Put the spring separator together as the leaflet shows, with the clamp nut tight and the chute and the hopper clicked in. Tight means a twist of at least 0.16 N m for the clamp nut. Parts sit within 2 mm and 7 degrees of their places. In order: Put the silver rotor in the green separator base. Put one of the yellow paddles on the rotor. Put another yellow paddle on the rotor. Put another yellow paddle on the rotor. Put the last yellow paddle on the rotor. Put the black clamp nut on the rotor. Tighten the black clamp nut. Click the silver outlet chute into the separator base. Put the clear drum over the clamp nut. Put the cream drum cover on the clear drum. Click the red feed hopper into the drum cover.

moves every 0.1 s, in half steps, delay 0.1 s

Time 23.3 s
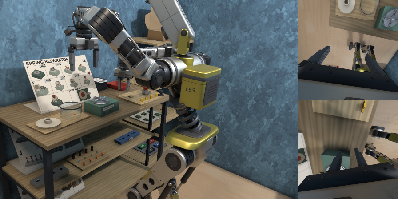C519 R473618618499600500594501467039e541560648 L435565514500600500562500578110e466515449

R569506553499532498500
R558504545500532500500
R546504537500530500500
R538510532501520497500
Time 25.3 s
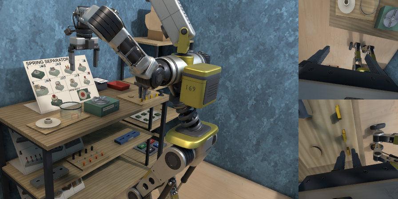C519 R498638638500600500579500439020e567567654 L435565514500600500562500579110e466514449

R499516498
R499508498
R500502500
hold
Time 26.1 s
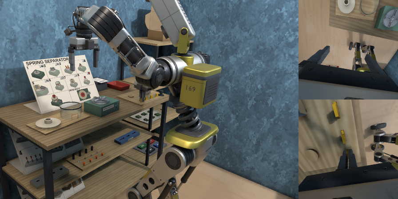C519 R498642638500600500579500438005e566569654 L435565514500600500562500578110e466514449

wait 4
R500492500
R500486500
R500476500
R500464500
R500448500
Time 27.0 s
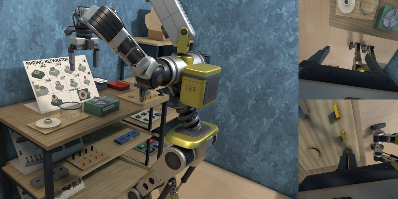C519 R498639638500600500579500438005e567568654 L435565514500600500562500578110e466514449

R498434501
R489422494
R475420482
R453444466500496500500
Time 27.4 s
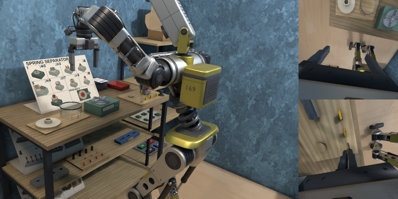C519 R496623637500600500579500438005e565561654 L435565514500600500562500578110e466514449

R431474451500494500500e422480486
R421492443500494500500
R421496443500496500500
R422496444498496501500
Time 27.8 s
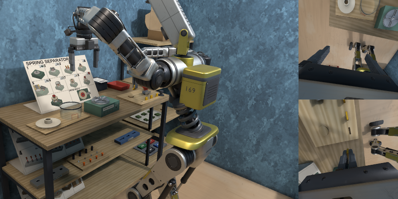C519 R482617626500600500581500441005e547559650 L435565514500600500562500578110e466515450

R422498446500496500500
R420498445501496502500
R418496446501496502500
R421496447501494502500
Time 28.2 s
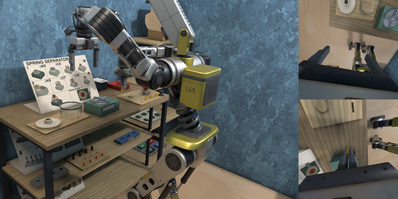C519 R467616616501600500582499443005e533559643 L435565514500600500562500578110e466515450

R425496447
R437500455499496503500
R451506462
R465516469
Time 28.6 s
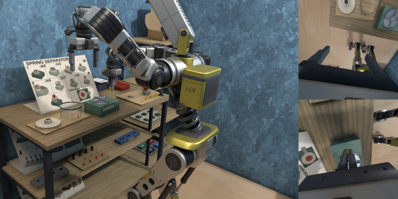C519 R451616605500600500584500446005e518559631 L435565514500600500562500578110e466515450

R474520474
R481518482
R489512490
R494506496
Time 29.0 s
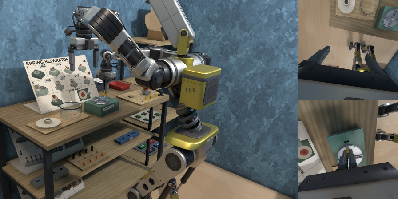C519 R444620599500600500584500446005e512562623 L435565514500600500562500578110e466515450

hold
hold
R500500500
R500504500
R498508501
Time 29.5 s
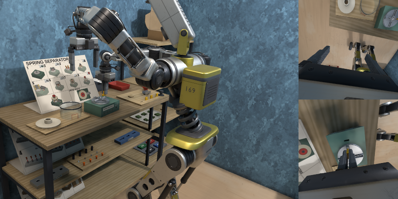C519 R444620599500600500584500446005e512562623 L435565514500600500562500578110e466515450

R498512501
R500514500
R500514500
R500510500
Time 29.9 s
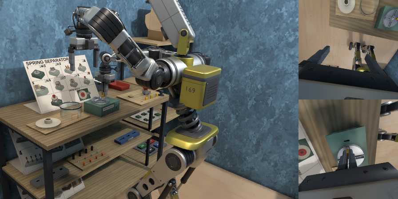C519 R443623599499600500584500446005e512563623 L435565514500600500562500578110e466515450

R500510500
hold
R500510500
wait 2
R499506498
R499502498
R501500497
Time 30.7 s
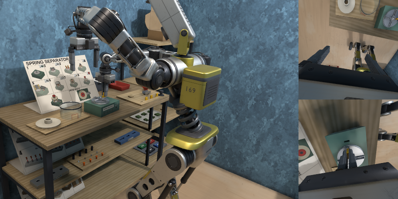C519 R444623599499600500584500446005e512563623 L435565514500600500562500578110e466515450

R500502496
R498502496500498500500
R499504498
R499506498
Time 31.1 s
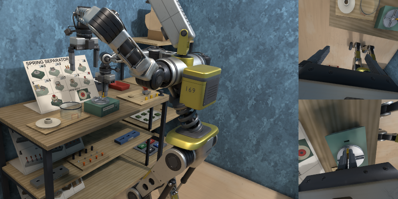C519 R444623599500600500585500447005e512563623 L435565514500600500562500578110e466515450

R501508497
hold
R498508496499500498500
hold
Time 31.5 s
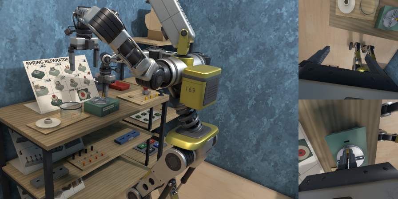C519 R444624599500600500585500447005e512564623 L435565514500600500562500578110e466515450

hold
R499500498498500501517
hold
hold
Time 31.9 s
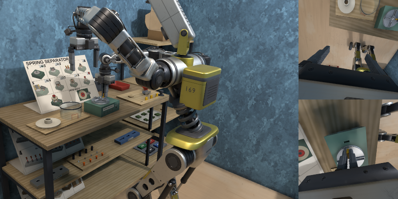C519 R444624598500600500585500447022e511564622 L435565514500600500562500578110e466515450

hold
hold
hold
R500486500
R503470501
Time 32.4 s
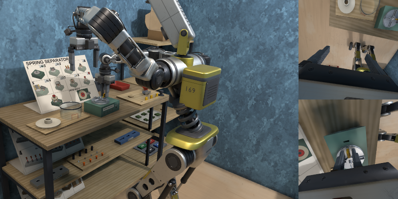C519 R444623598500600499585500447022e512563623 L435565514500600500562500578110e466515450

R509450505
R518440516
R544462536500502500500
R566496552500504500500
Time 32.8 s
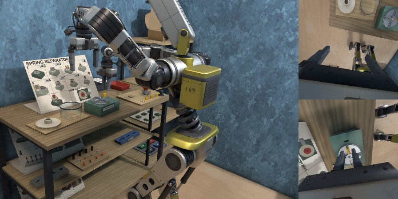C519 R448613602500600500584500446022e516558628 L435565514500600500562500578110e466515450

R575514559500504500500
R575516557500504500500
R574516555
R573516558501504497500
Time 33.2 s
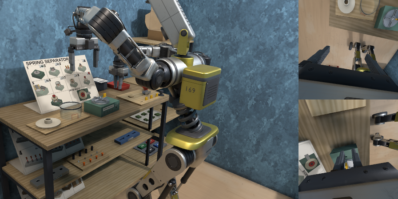C519 R463615613499600500583501444022e528559639 L435565514500600500562500578110e466515450

R573516558
R573514558499504498500
R570512557e577500532
R570514557500504500500
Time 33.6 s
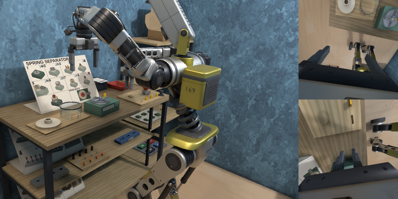C519 R480619627500600500581500442022e549560651 L435565514500600500562500578110e466514449

R569516555500504500500
R569520555499504498500
R569524555
R566534552500502500500
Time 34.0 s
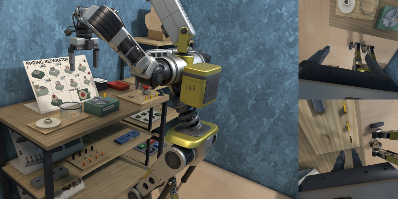C519 R494622638500600500580500440022e562561654 L435565514500600500562500579110e466514449

R553554542500502500500
R538570534501502497503
R522560521
R511542510500500500497
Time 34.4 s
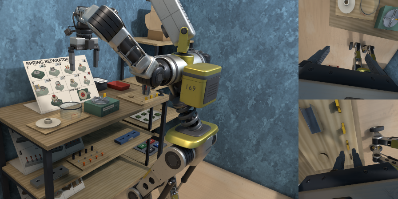C519 R504634647500600500579499439025e574565654 L435565514500600500562500578110e466514449

R504530505
R503526501
R500518500
R500510500
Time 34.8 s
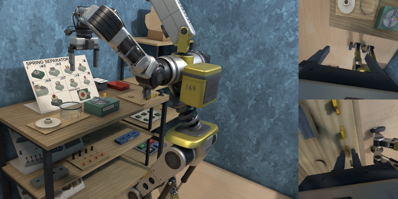C519 R505641647500600500579500439021e575568654 L435565514500600500562500578110e466514449

hold
hold
R500500500500500500480
hold
hold
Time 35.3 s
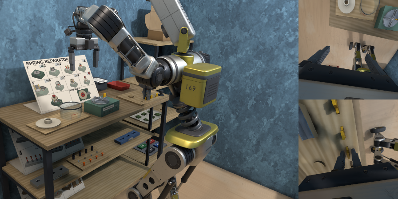C519 R505642647500600500579500439007e575569654 L435565514500600500562500578110e466514449

hold
hold
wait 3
R500494500
R500486500
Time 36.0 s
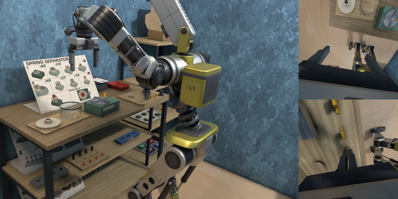C519 R505641647500600500579500439005e575569654 L435565514500600500562500578110e466514449

R500476500
R500466500
R500452500
R502436499
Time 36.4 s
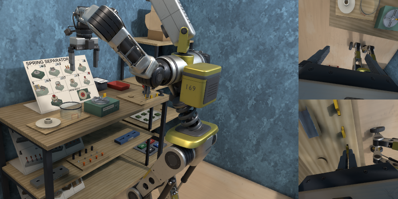C519 R505634647500600500579500439005e576566654 L435565514500600500562500578110e466514449

R501420497
R495412493
R475424478
R455444461500498500500
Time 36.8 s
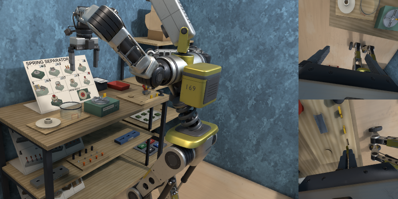C519 R505618646500600500579500439005e577562654 L435565514500600500562500578110e466514449

R437470449
R428490439500496500500e416488493
R427498436
R428498435500498500500
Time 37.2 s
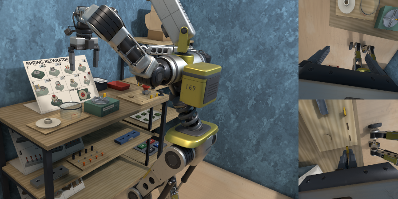C519 R491612634500600500581500441005e563559654 L435565514500600500562500578110e466513449

R428498435500498500500
R427496436501496502500
R427496438
R429498437498498501500
